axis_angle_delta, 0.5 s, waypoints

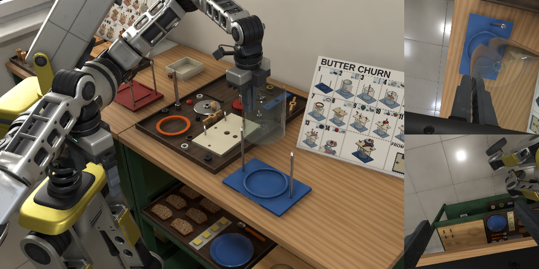R 250 -199 350, 0 0 -100, -91 41 0, 110. L 454 201 305, 0 1 -100, 45 89 1, 5. Base. Camera 756 -806 970, -33 75 -58, 93 35 -7

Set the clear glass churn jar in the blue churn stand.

right position: -0.1 0.0 0.0
left position: 0.9 -1.1 -12.4; rotation: 0.70 -0.68 0.19 0.6; gripper: 0.0
base: 0.0 0.0 0.0
